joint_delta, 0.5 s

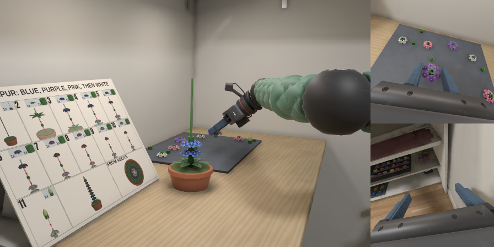R joints -35 -1 0 143 1 -50 -1, 454 -242 565, 84 0 -54, 0 -100 0, 110. L joints 88 33 -93 97 39 -71 -102, 957 86 846, 77 5 -64, 6 -100 0, 45. Torso joints 480. Base. Camera 493 1173 1082, 46 -87 -18, -88 -47 1

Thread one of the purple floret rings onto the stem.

R500501500499499500501500 L548580518584542426514496 B500500500
